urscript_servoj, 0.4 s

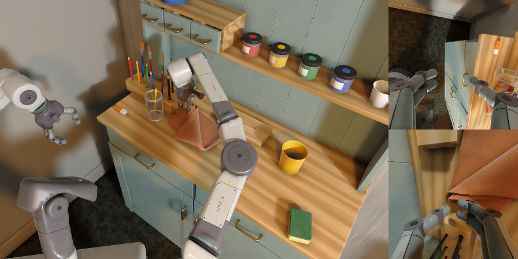R joints 140 39 -97 55 -98 88 53, 861 -365 906, 36 -22 -91, -71 57 -42, 11, tips 0 -14 145, 12 16 146, -12 13 146. L joints 137 34 -79 81 -79 92 5, 699 75 961, 24 -25 -94, 66 -67 35, 61, tips 0 39 145, 12 -38 147, -12 -39 147. Torso joints 25. Camera -78 -240 1727, 68 -11 -72, -14 -99 2
servoj([2.4499, 0.6788, -1.6943, 0.9625, -1.7095, 1.5294, 0.9201]) # right
rq_move(232) # right
set_thumb([0.000, -0.014, 0.145]) # right
set_index([0.012, 0.016, 0.146]) # right
set_middle([-0.012, 0.013, 0.146]) # right
servoj([2.3899, 0.5894, -1.3860, 1.4105, -1.3826, 1.6126, 0.0912]) # left
rq_move(133) # left
set_thumb([0.000, 0.039, 0.145]) # left
set_index([0.012, -0.038, 0.147]) # left
set_middle([-0.012, -0.039, 0.147]) # left
set_torso([0.025])

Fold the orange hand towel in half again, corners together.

servoj([2.4558, 0.6819, -1.6922, 0.9740, -1.7076, 1.5411, 0.9268]) # right
rq_move(220) # right
set_thumb([0.000, -0.018, 0.145]) # right
set_index([0.012, 0.017, 0.147]) # right
set_middle([-0.012, 0.017, 0.147]) # right
set_index([0.012, -0.039, 0.147]) # left
set_middle([-0.012, -0.038, 0.147]) # left
